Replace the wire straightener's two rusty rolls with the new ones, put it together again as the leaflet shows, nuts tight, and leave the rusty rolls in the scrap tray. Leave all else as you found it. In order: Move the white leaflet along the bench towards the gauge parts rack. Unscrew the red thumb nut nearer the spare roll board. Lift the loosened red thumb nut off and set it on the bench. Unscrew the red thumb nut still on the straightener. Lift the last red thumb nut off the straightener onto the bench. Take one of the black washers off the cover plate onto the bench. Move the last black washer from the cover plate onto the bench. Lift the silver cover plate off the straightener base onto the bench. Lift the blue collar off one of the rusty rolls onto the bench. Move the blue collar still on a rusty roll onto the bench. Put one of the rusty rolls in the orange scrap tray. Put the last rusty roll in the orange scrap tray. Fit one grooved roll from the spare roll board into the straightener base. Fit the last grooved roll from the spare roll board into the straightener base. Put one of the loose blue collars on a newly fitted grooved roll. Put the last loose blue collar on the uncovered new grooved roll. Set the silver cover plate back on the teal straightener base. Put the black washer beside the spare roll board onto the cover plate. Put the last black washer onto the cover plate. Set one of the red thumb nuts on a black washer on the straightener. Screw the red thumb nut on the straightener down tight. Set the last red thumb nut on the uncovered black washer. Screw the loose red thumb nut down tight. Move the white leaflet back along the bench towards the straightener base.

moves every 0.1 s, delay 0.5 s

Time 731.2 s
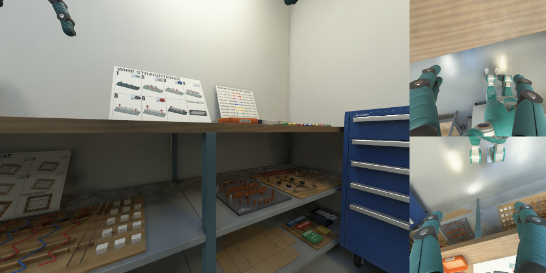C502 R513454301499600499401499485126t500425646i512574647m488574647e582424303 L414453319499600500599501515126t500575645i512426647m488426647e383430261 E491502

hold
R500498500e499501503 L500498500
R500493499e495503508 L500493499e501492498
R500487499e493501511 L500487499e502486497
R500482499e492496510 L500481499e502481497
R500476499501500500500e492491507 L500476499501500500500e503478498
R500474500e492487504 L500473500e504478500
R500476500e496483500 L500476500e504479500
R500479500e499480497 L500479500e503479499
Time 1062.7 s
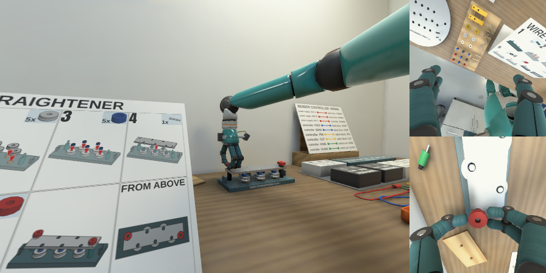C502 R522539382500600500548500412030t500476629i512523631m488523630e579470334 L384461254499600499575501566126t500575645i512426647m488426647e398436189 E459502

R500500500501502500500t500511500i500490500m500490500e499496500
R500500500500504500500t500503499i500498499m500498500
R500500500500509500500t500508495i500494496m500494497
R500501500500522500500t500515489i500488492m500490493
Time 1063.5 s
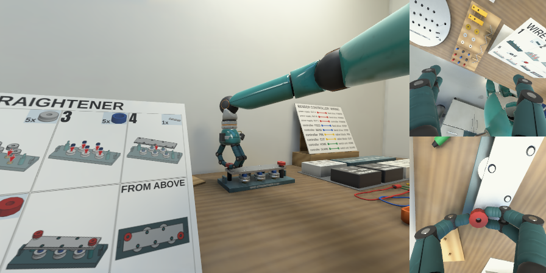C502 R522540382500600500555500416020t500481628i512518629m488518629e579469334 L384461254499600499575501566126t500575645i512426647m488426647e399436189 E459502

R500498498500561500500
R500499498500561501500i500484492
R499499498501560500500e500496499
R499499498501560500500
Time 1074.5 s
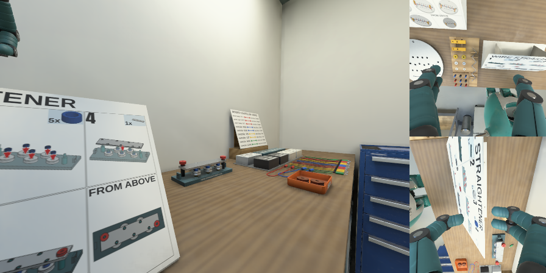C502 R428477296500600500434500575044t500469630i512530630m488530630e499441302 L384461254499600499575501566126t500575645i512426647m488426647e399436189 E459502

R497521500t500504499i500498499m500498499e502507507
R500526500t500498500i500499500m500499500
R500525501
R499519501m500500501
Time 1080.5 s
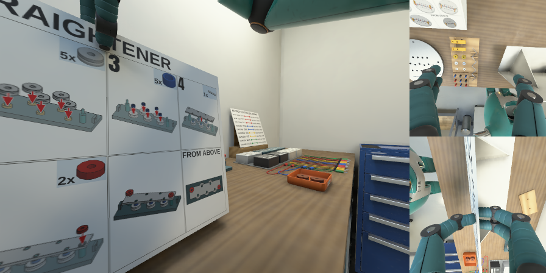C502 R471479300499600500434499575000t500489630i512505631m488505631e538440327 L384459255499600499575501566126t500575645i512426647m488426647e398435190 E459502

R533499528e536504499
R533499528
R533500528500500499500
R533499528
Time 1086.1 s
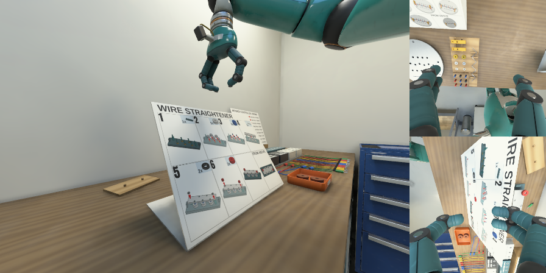C502 R511476339500600501434499575044t500469630i512530630m488530631e579447328 L384459255499600499575501566126t500575645i512426647m488426647e398435190 E459502

hold
hold
hold
hold
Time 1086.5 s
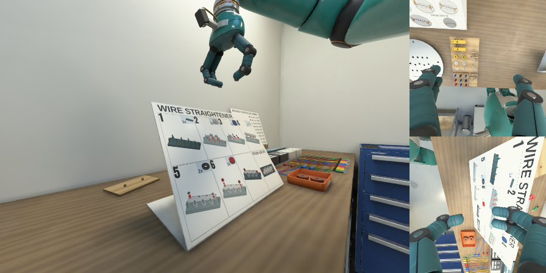C502 R512476334500600501434500575044t500469630i512530630m488530631e581447327 L384459255499600499575501566126t500575645i512426647m488426647e398435190 E459502

hold
hold
hold
hold
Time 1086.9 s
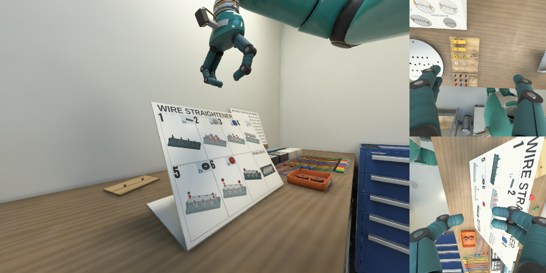C502 R512476334500600500434500575044t500469630i512530630m488530631e581447327 L384459255499600499575501566126t500575645i512426647m488426647e398435190 E459502

hold
hold
hold
hold
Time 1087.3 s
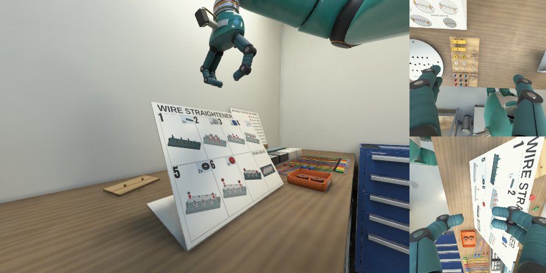C502 R512476334500600500434500575044t500469630i512530630m488530631e581447327 L384459255499600499575501566126t500575645i512426647m488426647e398435190 E459502

done
